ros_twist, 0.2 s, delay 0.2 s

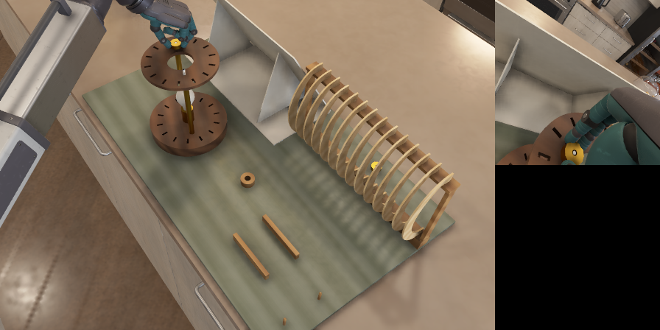R 727 335 1170, 0 0 -100, 94 -34 0, 17, tips 14 30 121, 24 60 122, 6 63 122, -8 29 64, -17 31 56. Base. Camera 335 -505 1918, 35 49 -80, 82 -58 0

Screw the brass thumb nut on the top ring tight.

twist: {linear: {x: 0.000, y: 0.000, z: 0.000}, angular: {x: 0.00, y: -0.01, z: -0.33}}
gripper: {position: 0.002}
thumb: {thumb_x: 0.000, thumb_y: -0.005, thumb_z: 0.006}
index: {index_x: 0.000, index_y: 0.009, index_z: 0.005}
middle: {middle_x: -0.001, middle_y: 0.004, middle_z: 0.005}
ring: {ring_x: 0.000, ring_y: 0.000, ring_z: 0.000}
little: {little_x: 0.000, little_y: 0.000, little_z: 0.000}
cmd_vel: {linear: {x: 0.000, y: 0.000}, angular: {z: 0.00}}
